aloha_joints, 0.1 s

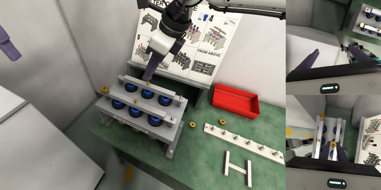R joints 110 22 -99 91 -72 70 1, 495 3 301, 13 29 -95, 91 -41 -1, 27. L joints -18 125 35 94 125 -99 23, 400 389 427, 0 0 -100, 0 -100 0, 128. Torso joints 408. Base. Head 3 49. Camera 148 4 593, 65 4 -76, 5 -100 0
[-0.306, 2.184, 0.610, 1.638, 2.174, -1.734, 0.399, 1.00, 1.913, 0.392, -1.726, 1.591, -1.258, 1.222, 0.026, 0.21, 0.408, 0.000, 0.000, 0.000, 0.054, 0.860]

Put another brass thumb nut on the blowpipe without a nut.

[-0.306, 2.183, 0.610, 1.637, 2.175, -1.734, 0.398, 1.00, 1.894, 0.231, -1.704, 1.371, -1.245, 1.249, -0.024, 0.00, 0.408, 0.000, 0.000, 0.000, 0.057, 0.861]
